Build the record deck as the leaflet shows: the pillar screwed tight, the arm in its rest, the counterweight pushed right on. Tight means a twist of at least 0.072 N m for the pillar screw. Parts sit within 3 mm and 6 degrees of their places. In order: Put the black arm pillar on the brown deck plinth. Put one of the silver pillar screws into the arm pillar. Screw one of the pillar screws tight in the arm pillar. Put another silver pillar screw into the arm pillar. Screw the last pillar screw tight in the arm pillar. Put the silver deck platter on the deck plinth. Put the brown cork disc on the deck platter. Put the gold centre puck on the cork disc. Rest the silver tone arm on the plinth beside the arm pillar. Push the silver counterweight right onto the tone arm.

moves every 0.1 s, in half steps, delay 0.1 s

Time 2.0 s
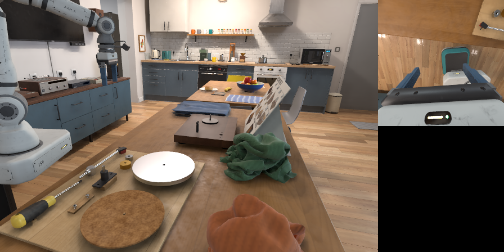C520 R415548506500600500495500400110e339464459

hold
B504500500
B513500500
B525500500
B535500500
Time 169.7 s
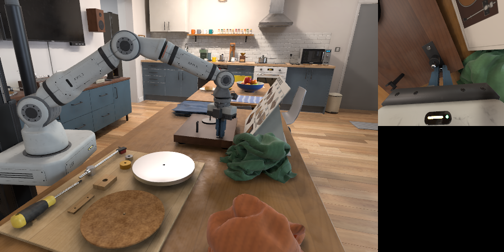C520 R537595472500600500574500432008e448508463

hold
hold
R500500500500492500500
R500500500500456500500
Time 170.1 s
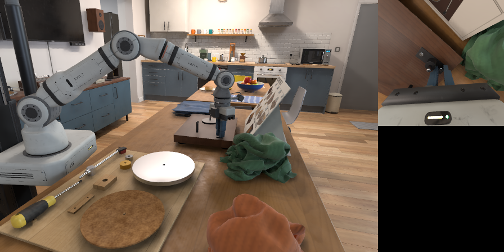C520 R537595471500600500551500414013e448508463

R500500500500416500500
R500498500500396500500
R500498500500392500500
R498500501500390500500
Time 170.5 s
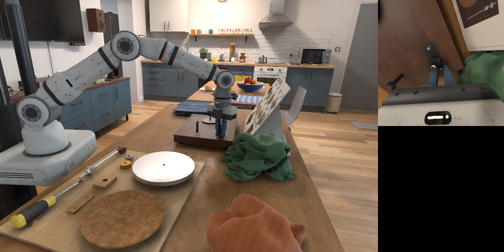C520 R537595472500600500586500448013e448508463

R497500500500390500500
R499500498500392500500
R500500500500398500500
R500500500500434500500
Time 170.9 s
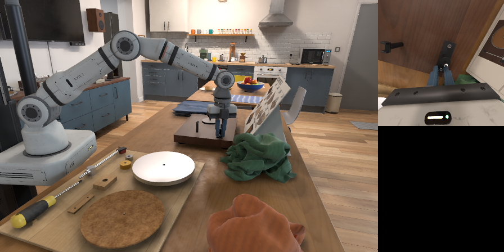C520 R536595472500600500597500524013e448508463

R500498500499474498500
hold
R500500500500500500494
hold
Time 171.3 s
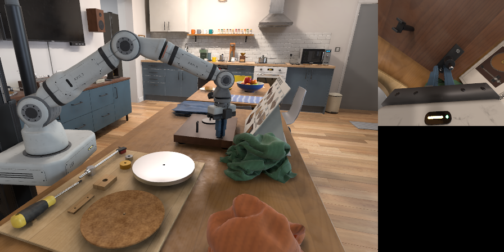C520 R536595472500600500586500551013e448508463

hold
hold
hold
hold
hold
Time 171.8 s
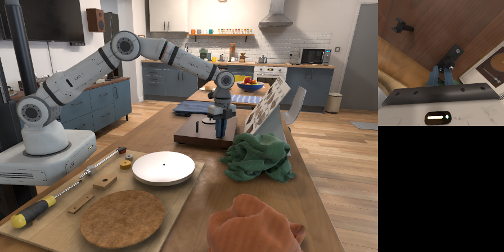C520 R537595472500600500586500551013e448508463

hold
R500498500500508500500
R500498500500544500497
R500498500500584500500
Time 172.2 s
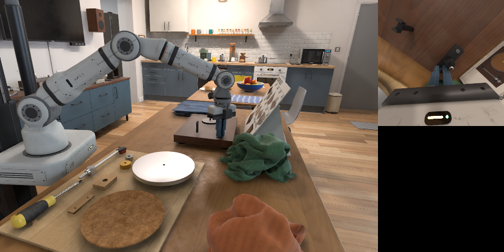C520 R536596471500600500587500549008e448508463

R500498500500604500500
R500498500500608500500
R501498502500610500500
R501498502500610500500
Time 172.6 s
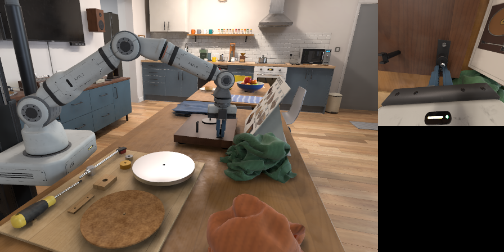C520 R536596471500600500599500485008e448508463

R501498502500608500500
R501498502499602498505
R501498502499566498500
R501498502502526499500
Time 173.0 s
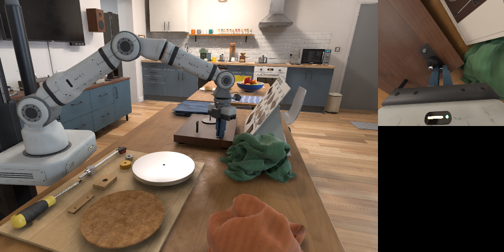C520 R536596471500600500560500420008e448508463

hold
R499500498500492500500
R499500498500456500500
R500500500500416500500
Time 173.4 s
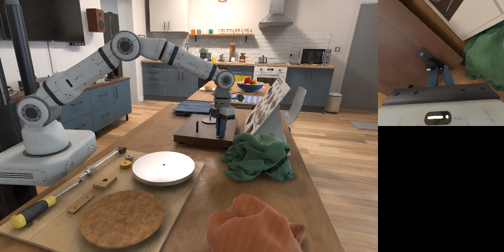C520 R537595471500600500555500416013e448508463

R500500500500394500500
R500500500500390500500
R500498500500392500500
R500498500500392500500
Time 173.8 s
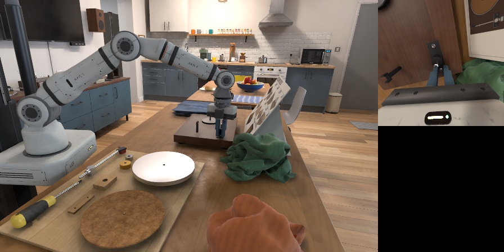C520 R537595472500600500597500476013e448508463

R498500501500390500500
R498500501500398500500
R500500500499434498500
hold
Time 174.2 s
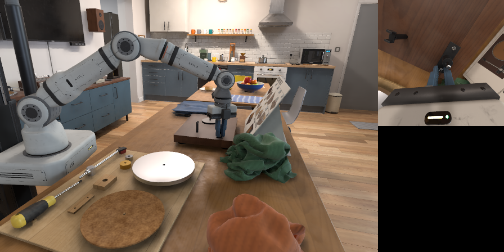C520 R536595472500600500588500547013e448508463

R500498500500496500500
R500498500500500500494
hold
hold
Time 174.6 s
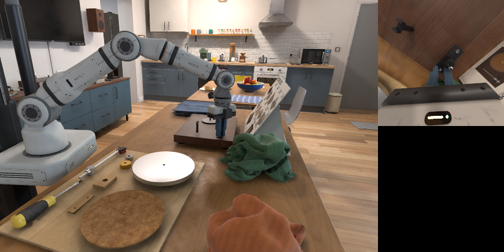C520 R537595472500600500586500551013e448508463

hold
R501500502500508500500
R501500502500544500497
R501500502502584499500
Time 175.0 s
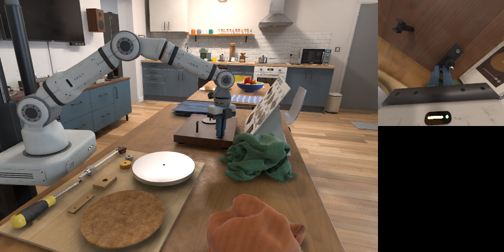C520 R536595472500600500587500550008e448508463

R501500502502606499500
R500500500500610500500
R500500500500610500500
R500500500500610500500
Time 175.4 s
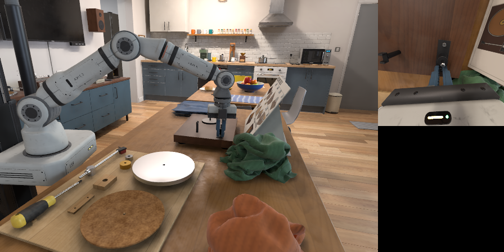C520 R536595471500600500599500485008e448508463

R500500500502610499500
R500500500500602500505
R500500500500566500500
R500500500500526500500
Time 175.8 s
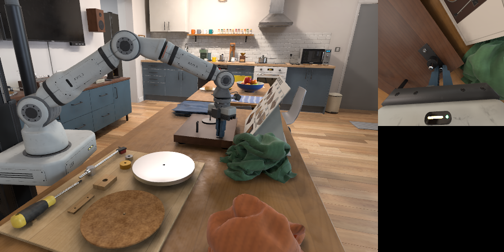C520 R536595471500600500561500420008e448508463

hold
hold
hold
R500498500500456500500
R500498500500412500500
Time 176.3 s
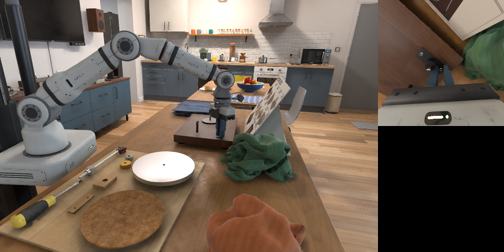C520 R537595471500600500551500414013e448508463

R500500500500392500500
R500500500500392500500
R500500500500392500500
R500498500500390500500
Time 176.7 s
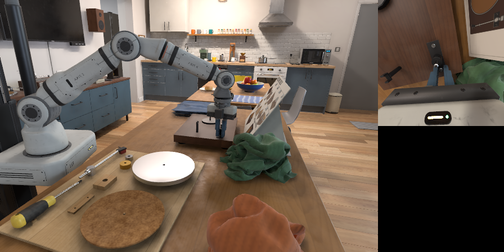C520 R537595472500600500597500475013e448508463

R498498501500390500500
R498500501500398500500
R500500500500434500500
hold
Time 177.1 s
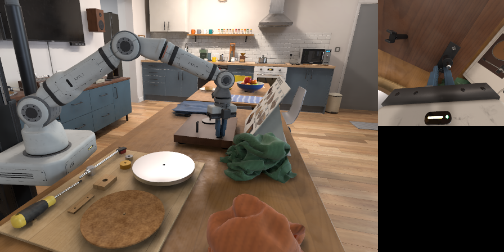C520 R536595472500600500588500547013e448508463

hold
R500498500500500500494
hold
hold
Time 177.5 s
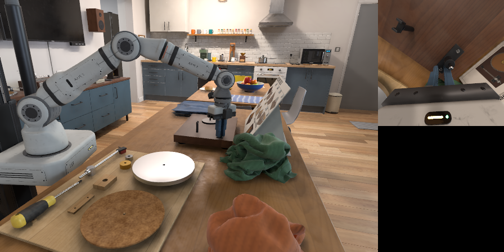C520 R536595472500600500586500551010e448508463

R500500500
R500500500499508498500
R500500500499544498497
R500500500500584500500
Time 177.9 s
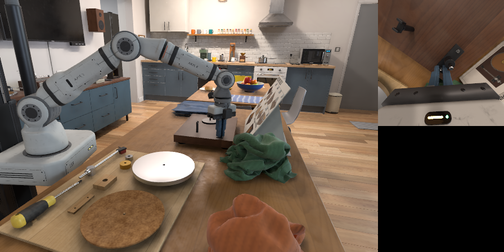C520 R536595472500600500587500550008e448508463

R500500500502604499500
R500500500502608499500
R500500500500610500500
R500500500500610500500
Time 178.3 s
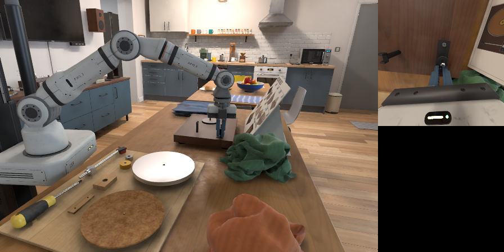C520 R536595471501600500599499485008e448508463

R500500500500610500500
R501500502500602500505
R501500502500566500500
hold
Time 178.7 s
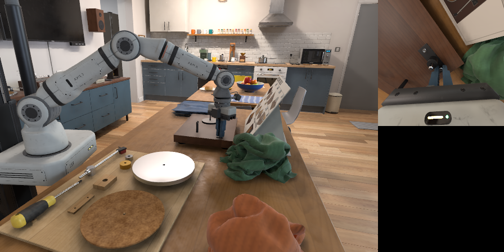C520 R536595471500600500560500420008e448508463

hold
R499498498500492500500
R499500498500456500500
R500500500500418500500
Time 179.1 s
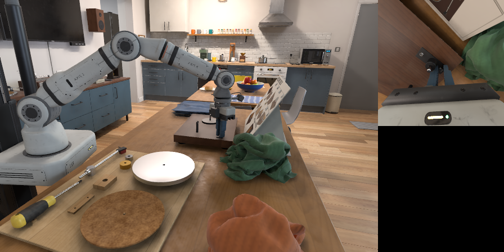C520 R537595472500600500553500415013e448508463

R498500501500396500500
R498498501500390500500
R500498500500390500500
R500498500500392500500
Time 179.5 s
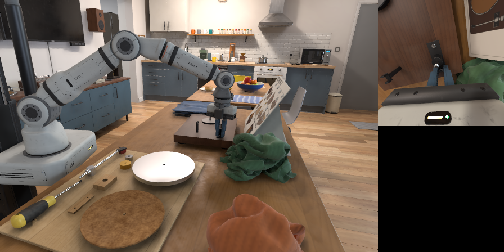C520 R536595472500600500594500466013e448508463

R499500498500392500500
R499500498500398500500
R500500500500434500500
R500500500500474500500
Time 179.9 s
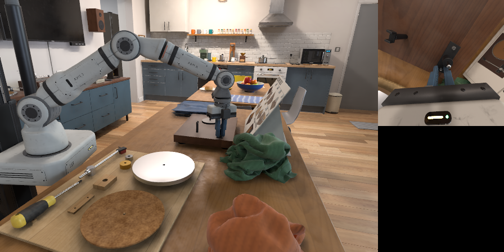C520 R536595472500600500591500541013e448508463

hold
R500498500500500500494
hold
hold
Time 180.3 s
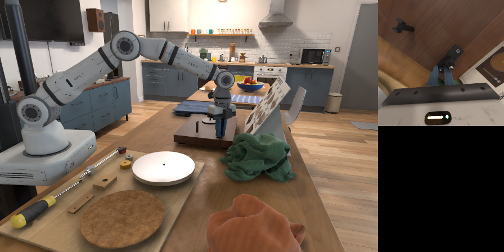C520 R536595472500600500586500551013e448508463

hold
hold
hold
R500500500500508500497
R500500500500544500500
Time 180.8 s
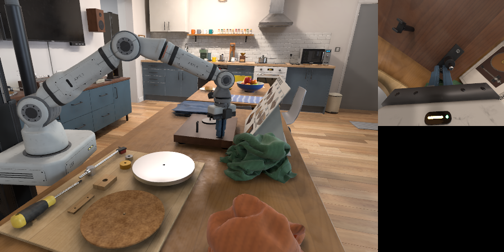C520 R536595472500600500587500549008e448508463

R500500500500582500500
R500500500500604500500
R500500500500610500500
R500500500500610500500
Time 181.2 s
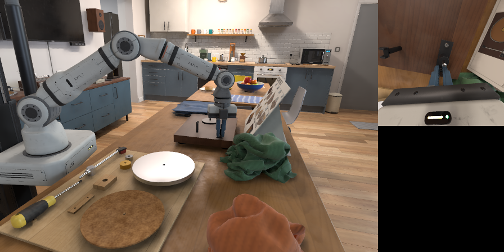C520 R536595472500600500600500495008e448508463

R500500500500608500500
R500500500500608500500
R500500500500602500505
R500500500500566500500
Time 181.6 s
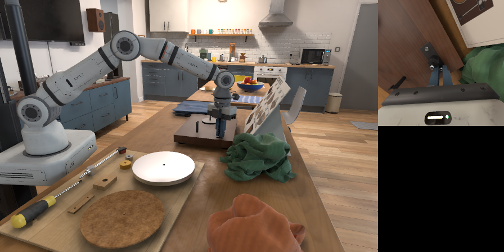C520 R536595471500600500567500426008e448508463

R500500500500526500500
hold
R498498501500492500500
R500498500500456500500
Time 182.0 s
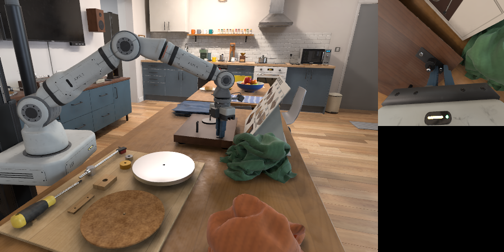C520 R537595471500600500551500414013e448508463

R500500500500416500500
R500500500500396500500
R500500500500392500500
R500498500500390500500
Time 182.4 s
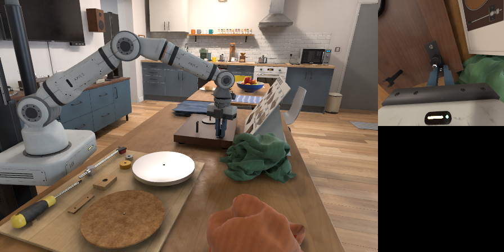C520 R537595472500600500590500457013e448508463

R500500500500390500500
R500500500500392500500
R500500500500398500500
R500498500500434500500
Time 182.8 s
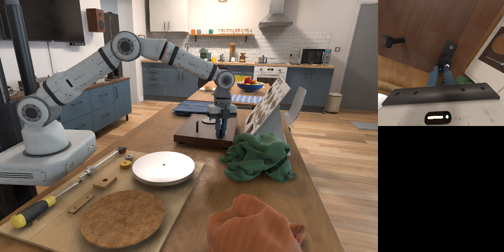C520 R537595472500600500594500533013e448508463

hold
hold
R500500500499500498494
hold
